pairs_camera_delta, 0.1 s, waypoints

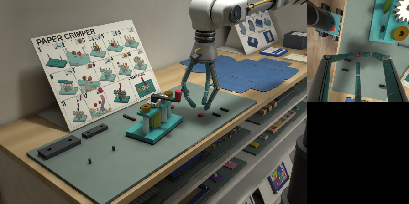R 152 7 1051, 1 92 40, -55 -33 77, 32, tips 0 -22 200, 19 11 200, -19 11 199. Base. Camera 485, -1 -92 -40

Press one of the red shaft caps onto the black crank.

position x=+0 y=+28 z=+15 grip=+1 thumb thumb_x=+0 thumb_y=+0 thumb_z=+0 index index_x=+0 index_y=+0 index_z=+0 middle middle_x=+0 middle_y=+0 middle_z=+0 | base forward=+0 left=+0 turn_left=+0.0
